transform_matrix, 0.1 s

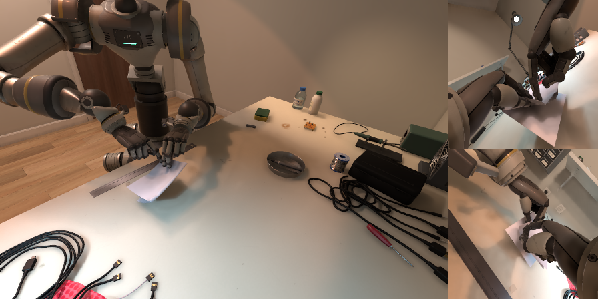R 590 84 811, 8 15 -98, 47 86 17, 0, tips 27 66 80, 24 92 102, 5 34 54, -8 32 49, -18 31 46. L 626 158 826, 60 -14 -79, -76 19 -62, 0, tips 12 -34 106, 21 -41 105, 6 -43 106, -9 -36 47, -18 -36 43. Camera 1106 242 1202, -82 13 -56, 10 99 7
right matrix: -0.877 0.473 0.085 0.590 0.481 0.864 0.152 0.084 -0.001 0.174 -0.985 0.811; gripper: 0.000; thumb: 0.027 0.066 0.080; index: 0.024 0.092 0.102; middle: 0.005 0.034 0.054; ring: -0.008 0.032 0.049; little: -0.018 0.031 0.046
left matrix: -0.235 -0.764 0.601 0.626 -0.972 0.187 -0.142 0.158 -0.004 -0.617 -0.787 0.826; gripper: 0.000; thumb: 0.012 -0.034 0.106; index: 0.021 -0.041 0.105; middle: 0.006 -0.043 0.106; ring: -0.009 -0.036 0.047; little: -0.018 -0.036 0.043

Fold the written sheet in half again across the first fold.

right matrix: -0.877 0.472 0.085 0.588 0.480 0.864 0.152 0.086 -0.002 0.174 -0.985 0.809; thumb: 0.028 0.066 0.080; index: 0.024 0.093 0.102; middle: 0.004 0.034 0.054
left matrix: -0.235 -0.764 0.601 0.626 -0.972 0.187 -0.142 0.157 -0.004 -0.617 -0.787 0.826; thumb: 0.014 -0.050 0.101; index: 0.018 -0.034 0.102; middle: 0.005 -0.035 0.103
